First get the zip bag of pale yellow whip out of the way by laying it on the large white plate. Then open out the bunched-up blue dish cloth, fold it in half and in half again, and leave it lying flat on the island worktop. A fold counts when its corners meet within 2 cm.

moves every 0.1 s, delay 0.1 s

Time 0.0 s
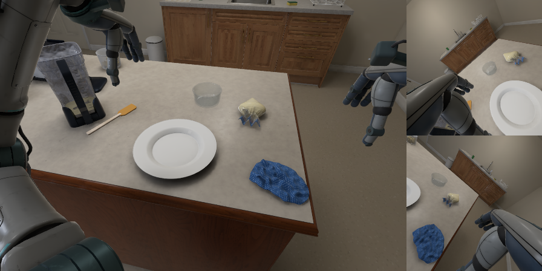C543 R569559326501600500523499597093t515490622i521603619m504605623r487605619l472601598e582520217 L456552363499600500476500403093t515510622i521397619m504395623r487394619l472398598e403571311

hold
Lt500502500i500498499m500499500
Lt500509498i500490495m500494497r500497499l500499500
Lt498518493i500480488m500485491r500491495l499494496
Lt500522487i500476482m500479485r500480487l499489492
Lt502518486i500484486m500481485r500480485l498484485
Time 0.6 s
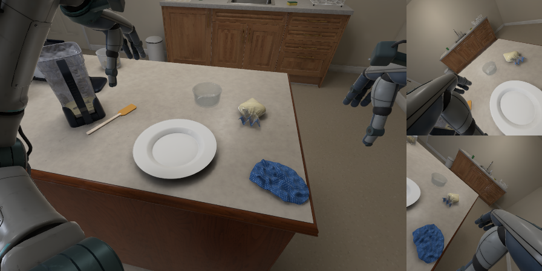C543 R569559326501600500523499597093t515490622i521603619m504605623r487605619l472601598e582520217 L456552363499600500476500403093t514527616i521377609m504381615r487384614l471393595e403571311

Lt500510490i500492491m500490491r500485488l498485485
Lt500504495i500498496m500494494r500495494
Lt499501498r500495495
Lt500500499i500502501m500500499r500499499l500498498
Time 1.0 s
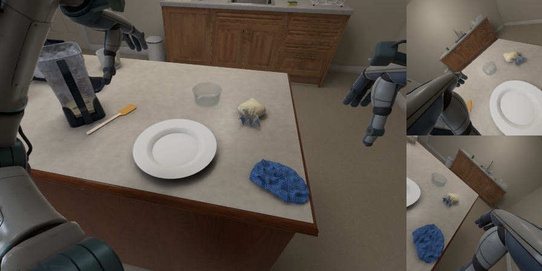C543 R569559326501600500523499597093t515490622i521603619m504605623r487605619l472601598e582520217 L456552363499600500476500403093t515537606i521370599m504369604r487370602l469378580e403571311

L508505505501502501500t500492506i500513510m500512510r500508507l501504505
L521512513502506502500t500489509r500512510
L532519519502509503500t500489508i500505504m500507506r500506505
L538523523503511503500t500496504i500503503m500503503r500504503l501504505
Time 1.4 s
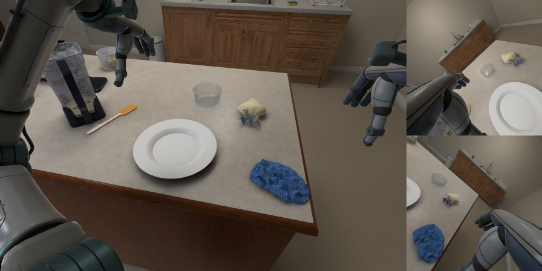C543 R569559326501600500523499597093t515490622i521603619m504605623r487605619l472601598e582520217 L464557368496600502469501405093t515527613i521381608m504380613r487379609l470382584e404570312

L540524524503512503500t500497502i500498499m500499500l501504504
L540524524504512503500t501493503i500503501m500503501l501503503
L540524524504513503500t500501499i500502501m500501500
L540524524504513503500t500498502i500501501m500502501
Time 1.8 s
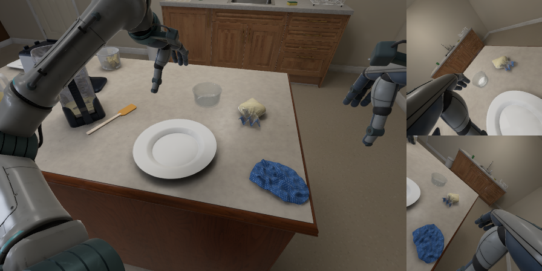C543 R569559326501600500523499597093t515490622i521603619m504605623r487605619l472601598e582520217 L482567378492599508451503413093t515522616i521382609m504381614r487380610l471386588e409566316

L540525524504512503500t500490505i500505503m500504502
L541525524504512502500t501476509i500511505m500508503
L541525524504513502500t500505497i500499500m500499500
L540525525504513503500t500507497i500497499m500498499e525495516
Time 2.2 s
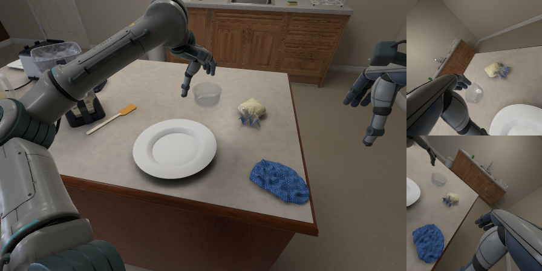C543 R569559326501600500523499597093t515490622i521603619m504605623r487605619l472601598e582520217 L499578389489598514436504424093t515510622i521389613m504386616r487380610l471386588e417560322

L540524525504513503500t500515493i500494497m500495498
L540525524504512503500
L540525524504512503500
L541525524504513503500i500499500
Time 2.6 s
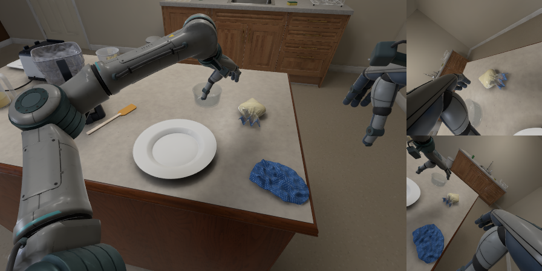C543 R569559326501600500523499597093t515490622i521603619m504605623r487605619l472601598e582520217 L517589399487597521422503437093t516524615i521383610m504381614r487380610l471386588e432558329

L540524524504512503500
L539524524503512503500e542509513
L539524524503512502500
L539525524504512502500
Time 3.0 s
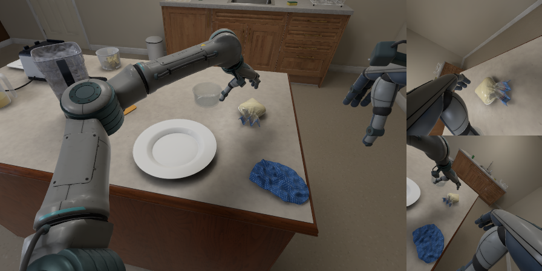C543 R569559326501600500523499597093t515490622i521603619m504605623r487605619l472601598e582520217 L535599410487595528412501453093t515524615i521382610m504381614r487380610l471386588e451561334

L535522521504510502500
L529519518503509502500
L519512512502506501500
L508505505
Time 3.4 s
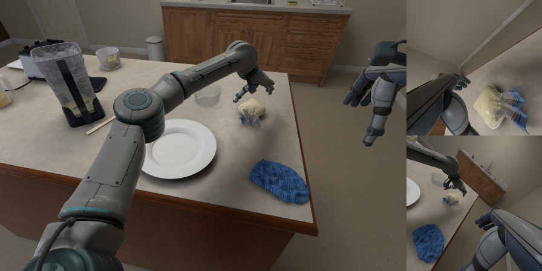C543 R569559326501600500523499597093t515490622i521603619m504605623r487605619l472601598e582520217 L547607417488594533406500466093t515524615i521382610m504381614r487380610l471386588e469566334

L501500501501500500500
hold
hold
L502508502
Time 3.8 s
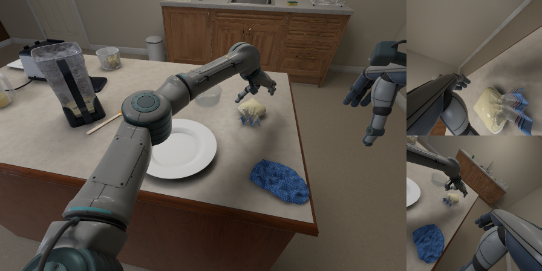C543 R569559326501600500523499597093t515490622i521603619m504605623r487605619l472601598e582520217 L548607418488593534406500466093t515524615i521382610m504381614r487380610l471386588e470566334

L504520506
L505530506
L503532504
L501530502
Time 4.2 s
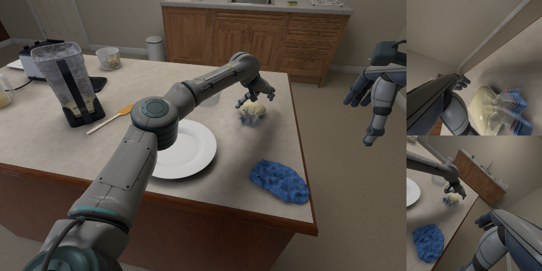C543 R569559326501600500523499597093t515490622i521603619m504605623r487605619l472601598e582520217 L549618420488593534406500466093t515524615i521382610m504381614r487380610l471386588e473571334

L500523501
L500515500e500510501
hold
L499501500
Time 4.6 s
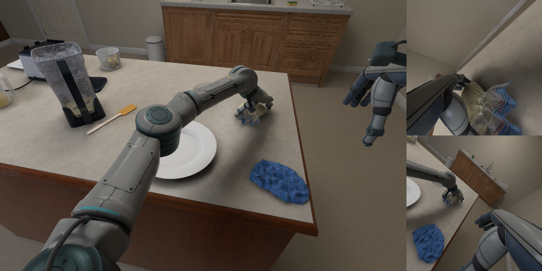C543 R569560326501600500523499597093t515490622i521603619m504605623r487605619l472601598e582520217 L550625420488593534406500466093t515524615i521382610m504381614r487380610l471386588e473575334

hold
Lt499499500i500502501m500500501r500502501
Lt500491504i500512508m500511507r500512508l501510508
Lt500488506i500512508m500512508
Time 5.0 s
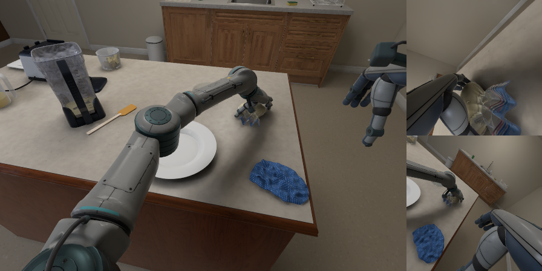C543 R569560326501600500523499597093t515490622i521603619m504605623r487605619l472601598e582520217 L549625420488593534406500466093t515522616i521385613m504383616r487384613l471388590e473575335

Lt500489505i500513507m500512507r500512507l500511508
Lt500494503i500514505m500512503r500515503l500509506
Li500513504m500512501r500514501l500509505
Lt501495502m500511500
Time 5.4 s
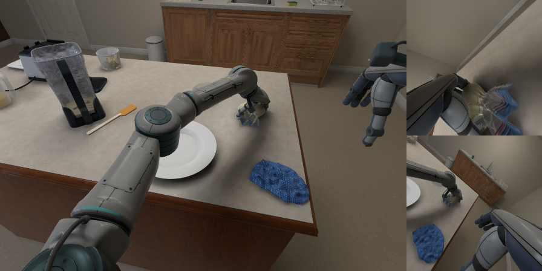C543 R569560326501600500523499597093t515490622i521603619m504605623r487605619l472601598e582520217 L550625420488593534406500466093t514515620i521400620m504400623r487402620l472401600e473575335

Lt501489502i500504501m500505500r500503499l500505502
Lt501485502m500503500r500502500l500502501
Lt501486501i500503501
Li500505501l500499500
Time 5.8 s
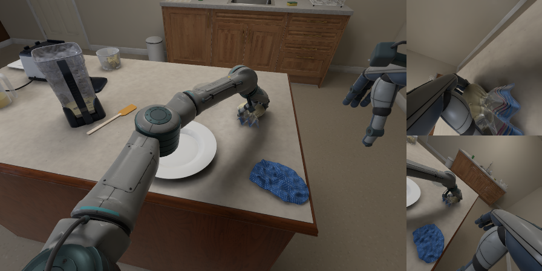C543 R569559326501600501523499597093t515490622i521603619m504605623r487605619l472601598e583520217 L549624420487593534406500466089t513507622i521402621m504405623r487405619l472406602e474575335

Lt502500500l500500501
Lt502494501i500498499m500504500r500503500l500502501
hold
Lm500503500
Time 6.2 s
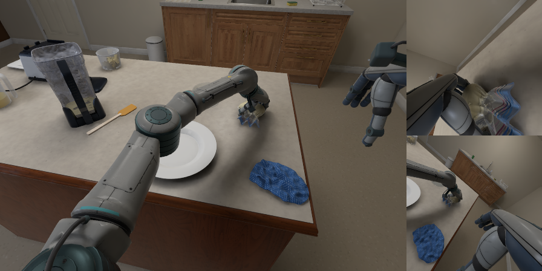C543 R569559326501600501523499597093t515490622i521603619m504605623r487605619l472601598e582520217 L549624420487593534406499466088t513506622i521401620m504407623r487406619l472407603e473575335

hold
hold
L500488499
L500472497
L499462495
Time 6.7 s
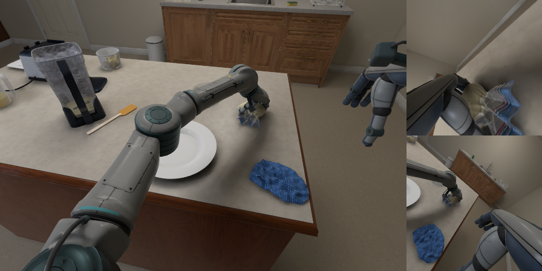C543 R569560326501600500523500597093t515490622i521603619m504605623r487605619l472601598e582520216 L549621419487593534406499466087t515505622i521399620m504407623r487406619l472407603e472572334

L499462493
L499475496
hold
L500500500
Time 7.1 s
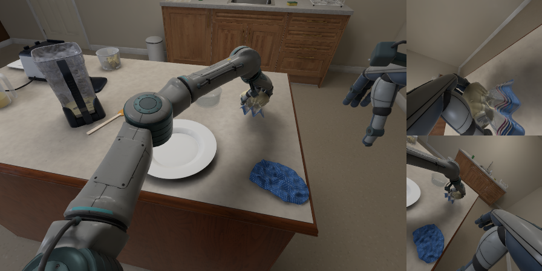C543 R569559326501600501523499597093t515490622i521603619m504605623r487605619l472601598e582520217 L549609418488593534406500466086t516504622i521399620m504407623r487406619l472407603e470567335

L500500500
hold
hold
hold
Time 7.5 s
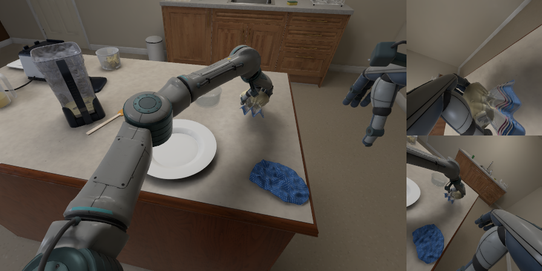C543 R569560326501600500523499597093t515490622i521603619m504605623r487605619l472601598e582520217 L549609418488593534406500466086t516504622i521399620m504407623r487406619l472407603e470567334

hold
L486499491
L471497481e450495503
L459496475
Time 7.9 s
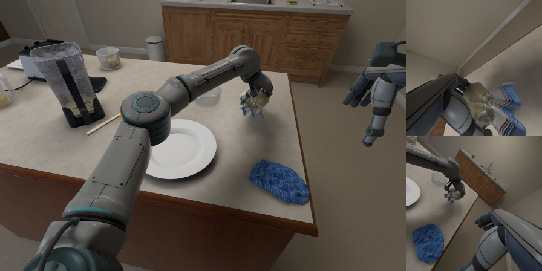C543 R569560326500600500523500597093t515490622i521603619m504605623r487605619l472601598e582520216 L544609415487593534406500466086t516504622i521399620m504407623r487406619l472407603e458566335

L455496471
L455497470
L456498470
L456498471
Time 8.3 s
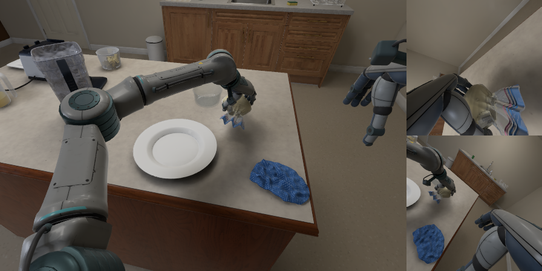C543 R569559326501600500523499597093t515490622i521603619m504605623r487605619l472601598e582520217 L526608403488593534406501466086t516504622i521400620m504407623r487406619l472407603e433565331

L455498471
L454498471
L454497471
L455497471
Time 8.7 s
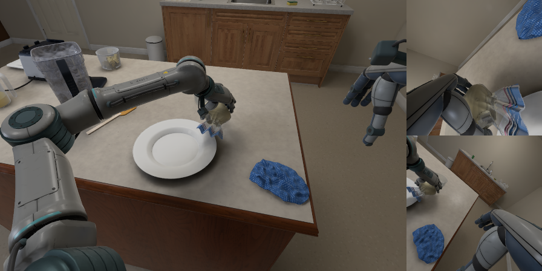C543 R569559326501600500523499597093t515490622i521603619m504605623r487605619l472601598e582520217 L506607391488593534406501466086t516504622i521400620m504407623r487406619l472407603e413571320

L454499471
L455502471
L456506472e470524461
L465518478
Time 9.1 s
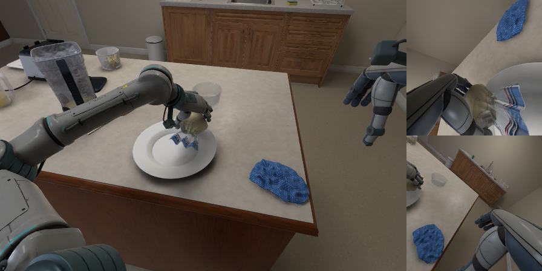C543 R569559326501600500523499597093t515490622i521603619m504605623r487605619l472601598e582520217 L486608379489593534406501466086t516504622i521400620m504407623r487406619l472407603e398582304

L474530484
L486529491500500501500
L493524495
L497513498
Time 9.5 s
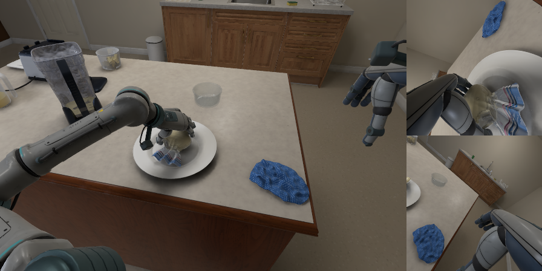C543 R569559326501600500523499597093t515490622i521603619m504605623r487605619l472601598e582520217 L477619373488593534406500466086t516504622i521400620m504407623r487406619l472407603e393587295

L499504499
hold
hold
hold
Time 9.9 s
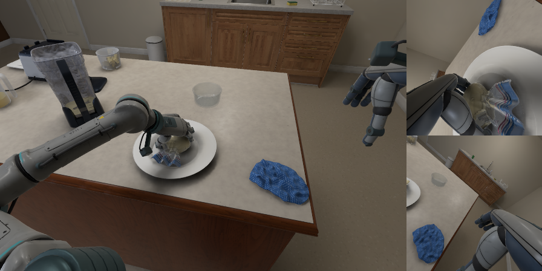C543 R569559326501600500523499597093t515490622i521603619m504605623r487605619l472601598e582520217 L476621372488593534406500466086t515504622i521399620m504407623r487406619l472407603e393587295

L500501499m500501500r500501500
Lt500502500i500496499m500494499r500494499l500494497
Lt497511497i500490495m500484496r500484497l500489494
Lt499515495i501488494m500481495r501484496l500486492
Lt499514494i501491494m500484494r501485495
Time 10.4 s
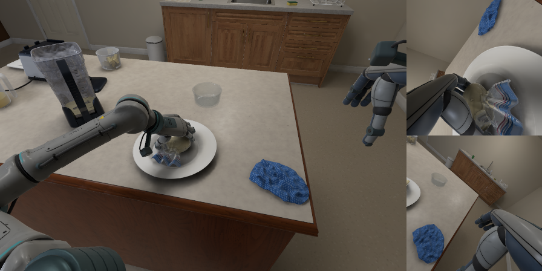C543 R569559326501600500523499597093t515490622i521603619m504605623r487605619l472601598e582520217 L476622372488593534406500466093t514513620i521390616m504392620r487392617l472397598e393587295

Li500496497m500492497
Lt501502498r500496498l500495496
Lt501500500
hold
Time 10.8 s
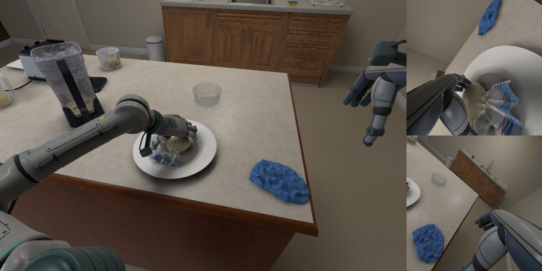C543 R569559326501600500523499597093t515490622i521603619m504605623r487605619l472601598e582520217 L476622372488593534406500466093t514520616i521386613m504384616r488384613l472390592e393587294

hold
R504508492501499500500 L500489500
R509516484502497500500 L501477500m500501500
R513521478504496500500 L502467498
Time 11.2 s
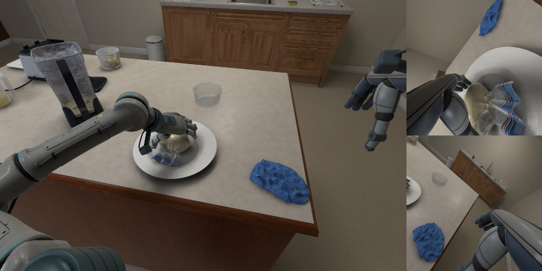C543 R571563322501600502521498598093t515490622i521603619m504605623r487605619l472602598e586521212 L476617372488593534406500466093t515521616i521386613m504384616r488384613l472389591e393587295

R514525475504495500500 L503463498
R513525476503495500500 L502465499
R510522480503496500500e518517476 L501470500
R505513489 L501482500
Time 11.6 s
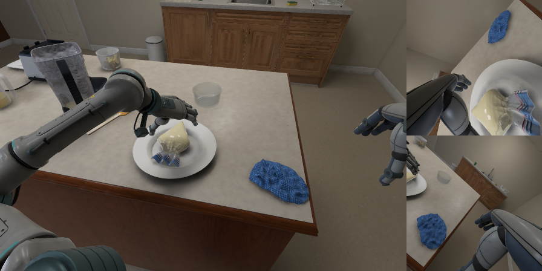C543 R577573313501600508514492599093t515490622i521603619m504605623r487605619l472602598e593528200 L477602372488593534406500466093t515521616i521386613m504385617r488384613l472389591e395585299

R502504497
R500500500
hold
L500500500
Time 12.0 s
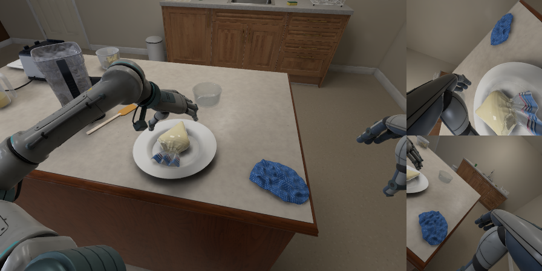C543 R577574312501600508514492599093t515490622i521603619m504605623r487605619l472602598e594528199 L477601372488593534406500466093t515521616i521386613m504385617r488384613l472389591e395584299

hold
R501500500
R501500500
hold
hold
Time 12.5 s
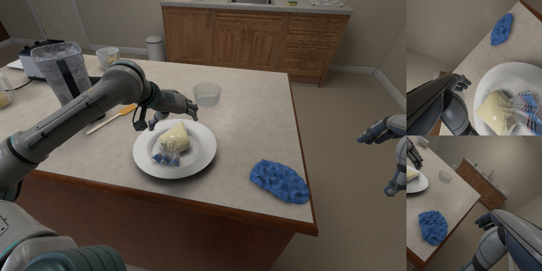C543 R577574312501600508514492599093t515490622i521603619m504605623r487605619l472602598e594529199 L477600372488593534406500466093t515521616i521386613m504385617r488384613l472389591e395584300

hold
Rt517510503i501507497m500503499r500501500
Rt545535498i502520490m500512497r499507497l499502499
Rt558564481i504527483m500531486r498519490l496506496
Rt539584461i504528478m500537479r496527482l492512490
Rt501580454i503518483m501525484r496526479l491513488
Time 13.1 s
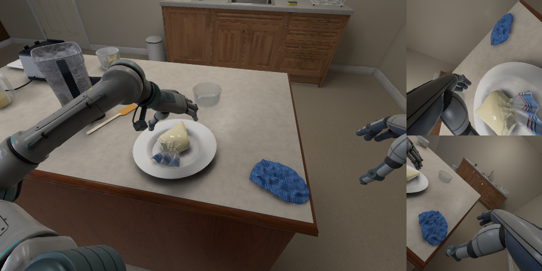C543 R577574312501600508514492599077t570535614i524626606m504627615r486619613l469606596e594528199 L477600372488593534406500466093t515521616i521386613m504385617r488384613l472389591e395584300

Rt480554467i502509490m501512490l493512487
Ri501503496m500507493
Rt490508496
R500501499t495503500r500502498 L502500499499499500500t500497501i500504503m500504503r500504503l500505504
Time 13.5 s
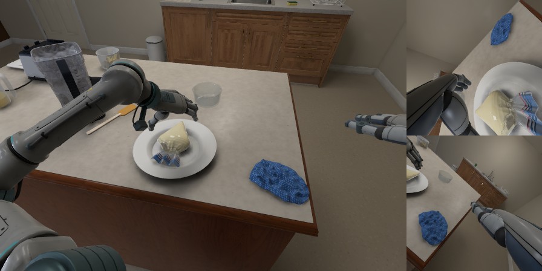C543 R577574312501600508514492599026t559602574i527640593m504648599r483639596l461619582e594528199 L477600372488593534406500466093t515521616i521386613m504385617r488384613l472389591e395584300

R500507496502497500500t497501501 L515500493498497499500t500488505i500510506m500510506r500510506l500510508
R501514492505495500500t498500501m500500499r500502498 L529499486497495498500i500511506m500511505r500511506l500510507
R501520488506493501500t498500501 L541498480495493497500t501491504i500511505m500511503r500512503l500512507
R501521487506492501500t500500499 L546498478494492496500i500510504m500510502r500511501l500509505
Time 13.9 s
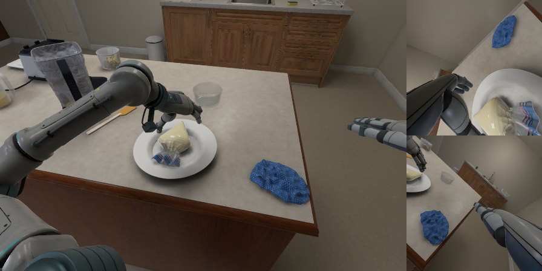C543 R578578310501599513509487599026t555604575i527640593m504649597r483641593l461620581e598533194 L486600367488595529408500460093t514510621i521396619m504395622r488394619l472399599e399580305

R501522487507492500500t500500499 L547499477495492496500t500497501m500514501r500512500l500509504
R499522487507492500500 L546499477495492497500t500494500i500506501m500513500r500512500l500509504
R499523487507492500500 L547499477494492497500t500493500i500511502m500511500r500512500l500509503
R500523487506493500500e512532481 L548498477494492496500t500489500m500512500r500512500l500508502
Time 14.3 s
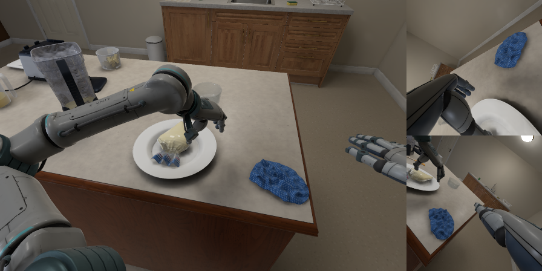C543 R577588304498597523496477597026t555604574i527640593m504649597r483642593l461620581e603544185 L506600356489597520414500449081t515504622i521406622m504411623r488410619l472411604e409572317

R500526486505494500500e510533481 L548500477494492496500t500489500i500517501m500512500r500512500l500509502
R500528484504495500500e506530481 L547503477494492496500t500489500m500512500r500512500
R499530483503496501500 L546507478494492495500t500490500i500509500m500506500r500505500l500506502
R499532482 L546509478495493495500t500490500i500507500m500505500r500505500l500506501
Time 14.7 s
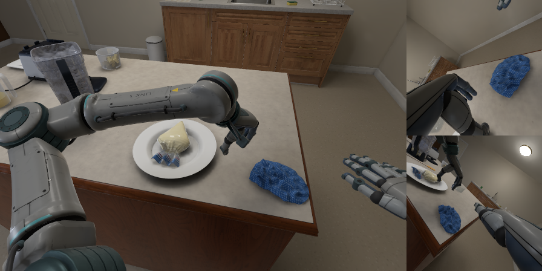C543 R577599298496595530488470595026t555604574i527640593m504649597r483642593l461620581e606558176 L526601346492599510421499439052t515491622i521424623m504425623r488425619l472421607e425563327

R500534482501499500500 L545510479496494495500t500490500e541489515
R500533482 L543511480496494495500t500490500
R499528484 L537510483496495496500t500497499i500504499m500503499
R499522488 L528508486497496497500t501486496i500509498m500505498
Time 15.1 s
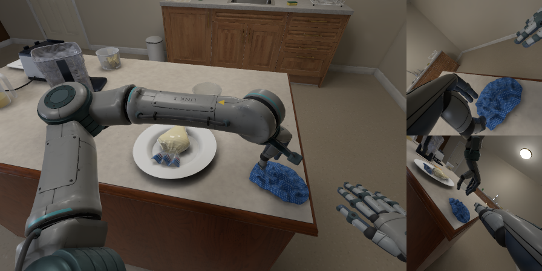C543 R577614290495595531486468594026t555604574i527640593m504649597r483642593l461620581e605571168 L546606336498600503427500431036t515479622i521429623m504428623r488428619l472426607e442558332

R499513493499500500500 L515505492498498498500t500497500i500499500m501500500
Lm500498501
L499500500500500499500
hold
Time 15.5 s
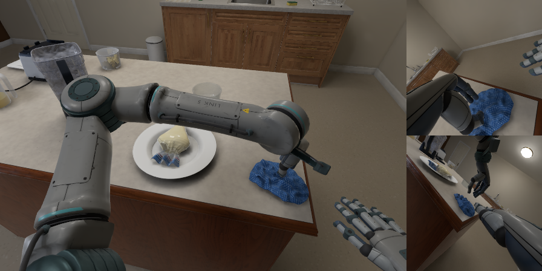C543 R576619288495595531486469594026t555604574i527640593m504649597r483642593l461620581e605574167 L551608333499600500429500429031t515475622i521430623m504429623r488428619l472426607e447557332

hold
L503510501500499500500
L504521502500498500500e507508503
L503526502500498500500e505512504
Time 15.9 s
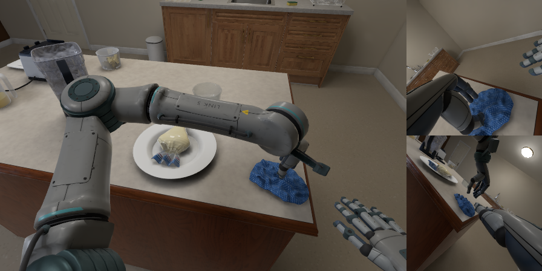C543 R576618288495595531486469594026t555604574i527640593m504649597r483642593l461620581e605574167 L552610334500600500430500428032t515476622i521429623m504429623r488428619l472426607e448559333

L502526501500498500500
L501523500
L500518500
L499510500
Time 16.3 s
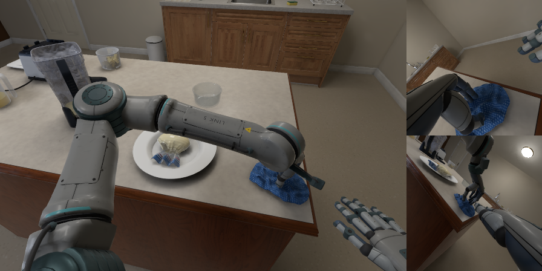C543 R576618288496595531486469594026t555604574i527640593m504649597r483642593l461620581e605574167 L553621334500600500432500427032t515476622i521429623m504429623r488428619l472426607e450562334

L500503500
hold
hold
Lt500494500i500505500m500506500r500505500l500508500
hold
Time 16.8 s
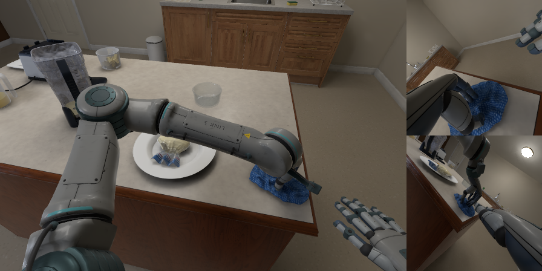C543 R576618288495595531486469594026t555604574i527640593m504649597r483642593l461620581e605574167 L553623334500600500432500427032t515476622i521429623m504429623r488428619l472426608e450563334

Li500506500m500506500r500505500l500508500
Lt500495500i500506500m500506500r500505500l500505500
Lt500495500i500506499m500506500r500505500l500504500
Lt500495500i500506499m500506500r500505500l500504500
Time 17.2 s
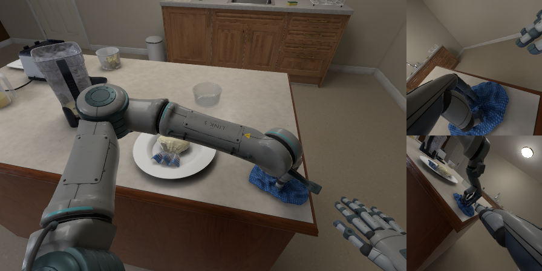C543 R576618288495595531486469594026t555604574i527640593m504649597r483642593l461620581e605574167 L553622334500600500432500427017t515469622i521437623m504437623r488435619l472436608e450563334

Lt500495499m500506499r500505500
Lt500495500m500506500r500505500l500503500
Li500504499m500506500r500505500l500503500
Lt500496500i500504499m500506500r500505500l500503500
